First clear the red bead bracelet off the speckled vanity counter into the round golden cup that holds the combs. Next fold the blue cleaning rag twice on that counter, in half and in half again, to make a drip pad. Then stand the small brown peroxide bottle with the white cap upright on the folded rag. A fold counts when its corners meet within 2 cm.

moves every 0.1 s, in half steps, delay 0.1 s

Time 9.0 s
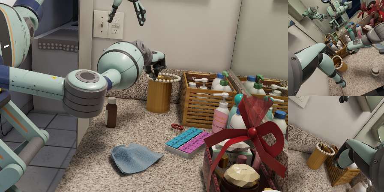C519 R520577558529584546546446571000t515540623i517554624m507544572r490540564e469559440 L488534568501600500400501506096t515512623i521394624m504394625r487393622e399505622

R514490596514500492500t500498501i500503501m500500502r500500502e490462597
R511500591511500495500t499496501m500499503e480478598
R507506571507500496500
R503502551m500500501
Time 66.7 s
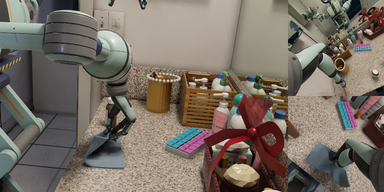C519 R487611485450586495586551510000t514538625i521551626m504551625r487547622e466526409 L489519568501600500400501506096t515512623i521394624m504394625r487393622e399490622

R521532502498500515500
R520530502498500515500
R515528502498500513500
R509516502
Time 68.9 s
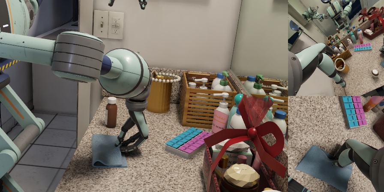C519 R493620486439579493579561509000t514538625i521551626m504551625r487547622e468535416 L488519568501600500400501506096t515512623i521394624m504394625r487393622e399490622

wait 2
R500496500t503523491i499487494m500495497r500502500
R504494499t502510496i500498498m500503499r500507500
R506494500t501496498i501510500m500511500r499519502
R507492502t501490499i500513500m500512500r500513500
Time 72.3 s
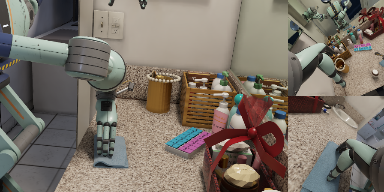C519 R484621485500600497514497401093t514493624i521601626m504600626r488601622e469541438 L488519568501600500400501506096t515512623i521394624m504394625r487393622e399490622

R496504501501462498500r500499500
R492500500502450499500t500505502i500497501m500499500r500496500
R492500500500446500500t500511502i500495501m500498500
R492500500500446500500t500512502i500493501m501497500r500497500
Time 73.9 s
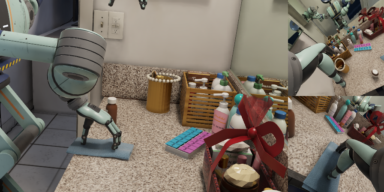C519 R475615487509600500600491495093t515494625i521602625m504601626r488598622e468533418 L488519568501600500400501506096t515512623i521394624m504394625r487393622e399490622

R484456501500500485500r500508500e500478506
R488472502499500490500e500486506
hold
hold
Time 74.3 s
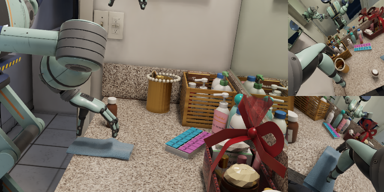C519 R474610487515599500599485495096t515490624i521603625m504604626r488604622e469530421 L488519568501600500400501506096t515512623i521394624m504394625r487393622e399490622

hold
hold
hold
R484502501500502494500t500506501i500498500m500497500r500497500
R470506503498504486500t500507501i500497500m500496500r500496500
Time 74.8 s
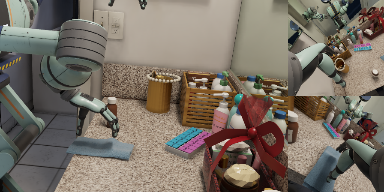C519 R474610487515599499599485495096t515490624i521602625m504604626r488604622e469531422 L488519568501600500400501506096t515512623i521394624m504394625r487393622e399490622

R456510505498504480500i500498500m500496500r500496500
R447514504497504476500m500496500r500496500
R451518504497502476500m500496500
R459522504498502480500i500504498e496526562
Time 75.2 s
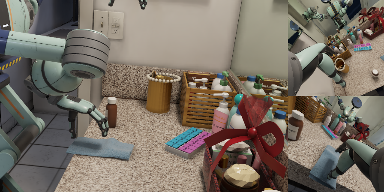C519 R465613488530595498595469493085t515497625i521595627m504599626r488599622e470541436 L488519568501600500400501506096t515512623i521394624m504394625r487393622e399490622

R471530502498502488500t500503500i500507498m500500499e496514547
R482536501t500508501i500504499m500499500
R492538500t500499500i500505498e498526492
R501532498i500502498e498530473
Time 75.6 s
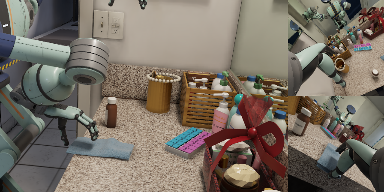C519 R460620489538593497592462492081t515501625i521597627m504597625r488598622e468547444 L488519568501600500400501506096t515512623i521394624m504394625r487393622e399490622

R510518497e500516466
R516504499t500500499i500501499m500499500r500498500e502500466
R511498501501500502500t500502500i500498499m500498500r500497500e502498466
R500494500501500504500t500503501i500507499m500499500e503496468
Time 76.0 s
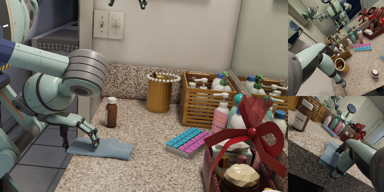C519 R463623488537593496592462492082t515498624i521594627m504596626r488597622e468551439 L488519568501600500400501506096t515512623i521394624m504394625r487393622e399490622

R496492499501500504500t500501500i501510498m500499500r500500499e503494474
R494494502501500504500t500503500i501506498m500496500r500497500
R494494502t500502499i500497499m500495500r500495500
R496494501501500502500t500503500i500492500m500495500r500494500
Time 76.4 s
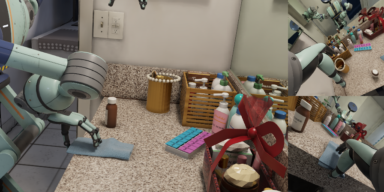C519 R463622488535594497593465492080t515501625i521599626m504593626r488594622e468550437 L488519568501600500400501506096t515512623i521394624m504394625r487393622e399490622

R496496501t500504500i500491500m500495500r500495500
R494498500t500505500i500490500m500495500r500495500
R494498500i500491500m500495500r500495500
R494496500499500502500t500504500i500497500m500495500r500495500
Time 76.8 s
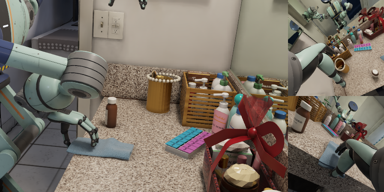C519 R462622488534594497594466492066t515506625i521587626m504586626r488587622e468550437 L488519568501600500400501506096t515512623i521394624m504394625r487393622e399490622

R494496502t500504500i500497500m500495500r500495500
R494498502t500504500i500496500m500495500r500495500
R494498500t500504500m500495500r500495500
R494498500t500504500i500496500m500495500r500495500
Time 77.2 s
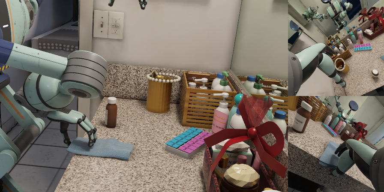C519 R461621489533594497594467492056t515510624i521582626m504580626r488580622e468550437 L488519568501600500400501506096t515512623i521394624m504394625r487393622e399490622

R492500500t500504500i500495500m500496500r500496500
Rt500505500i500495500m500496500r500496500
R494498502t500504500i500494500m500496500r500496500
R494498502t500505500i500493500m500495500r500495500
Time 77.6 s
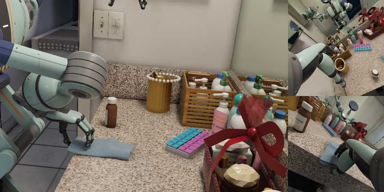C519 R461621489533594497594467492045t515515624i521576626m504574626r488575622e468550437 L488519568501600500400501506096t515512623i521394624m504394625r487393622e399490622

R492498500t500505500m500496500r500496500
Rt500506500i500495500m500495500r500495500
R494500500i500496500m500496500r500496500
R494500502t500505500i500495500m500495500r500495500
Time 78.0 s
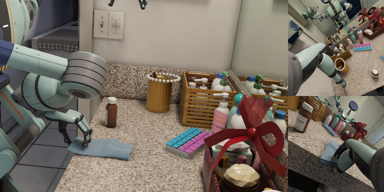C519 R460621489533594497594467492032t515521625i521569626m504569626r488569622e468551438 L488519568501600500400501506096t515512623i521394624m504394625r487393622e399490622

R494498502t500505500i500496500r500496500
R494498502501500502500t500505500i500495500m500496500r500496500
R494498500t500505500i500496500m500496500r500496500
R494498500501500502500t500505500i500495500m499495500r500495500
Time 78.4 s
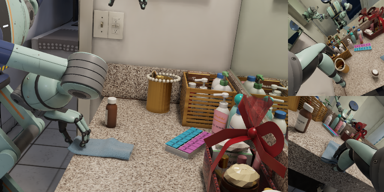C519 R459621489532595497594468492022t515527625i521563626m505564626r488564622e468551438 L488519568501600500400501506096t515512623i521394624m504394625r487393622e399490622

Rt500505500i500493500m499494500r500495500
Rt500505500m500494500r500495500
Rt500505499i500496499r500496500
Rt500506499
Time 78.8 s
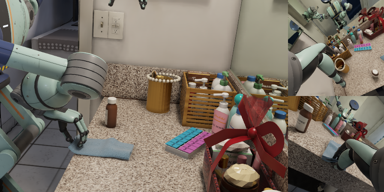C519 R459621489532595497595468492009t515533625i521556626m504557626r488558622e468551438 L488519568501600500400501506096t515512623i521394624m504394625r487393622e399490622

Rt500503499i500496499m500499499r500497500
Rt500506498i500494498m500497498r500494500
Rt501510497i499491497m500496498r500493500
Rt501512496i499491497
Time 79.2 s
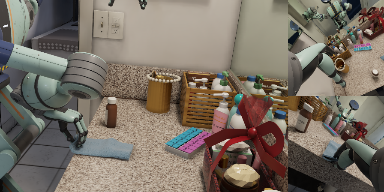C519 R459621489532595497595468492004t515535624i521555626m504555625r488553622e468551438 L488519568501600500400501506096t515512623i521394624m504394625r487393622e399490622

hold
Rm500498499
hold
hold
R498478501500500508500t501511497
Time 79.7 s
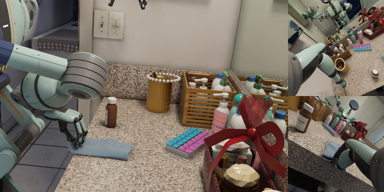C519 R459621489532595497594468492003t515536624i521555626m504553624r488550622e468551438 L488519568501600500400501506096t515512623i521394624m504394625r487393622e399490622

R502458501501500518500
R507448502503502522500t501510497
R511448501503502522500r500498500
R525452499502500529500t500509498i500492498m500498500
